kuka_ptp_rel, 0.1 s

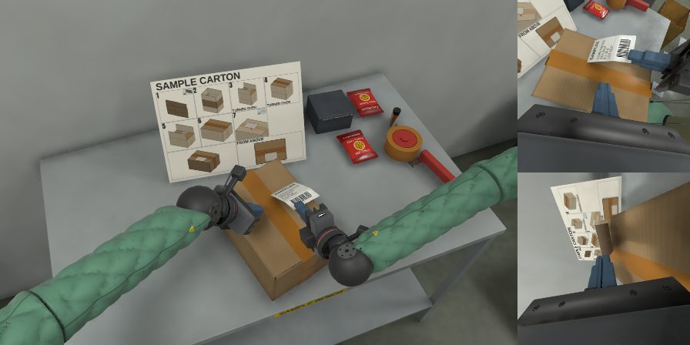R joints 58 26 -102 115 -19 -89 7, 681 53 199, 94 4 -33, -33 -6 -94, 0. L joints 72 56 -100 110 -87 29 -31, 708 152 209, 19 -67 -71, -96 -28 1, 0. Torso joints 861. Base. Camera 184 385 1110, 55 -25 -80, -39 -92 2

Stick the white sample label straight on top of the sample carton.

R: PTP_REL {A1 -0.22, A2 0.06, A3 0.17, A4 -0.06, A5 0.64, A6 0.26, A7 -0.08}
R: GRIP(0.0)
L: PTP_REL {A1 -0.25, A2 -0.68, A3 0.55, A4 -0.78, A5 1.84, A6 0.96, A7 -2.44}
